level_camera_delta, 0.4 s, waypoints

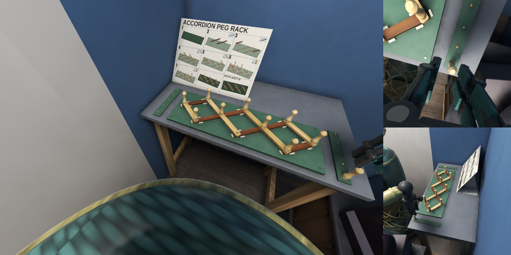R 473 337 166, -1 100 1, 91 1 -42, 32. Base. Camera 435, 0 77 64, 100 0 0

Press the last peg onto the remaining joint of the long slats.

R509521490499500499500 B500500500
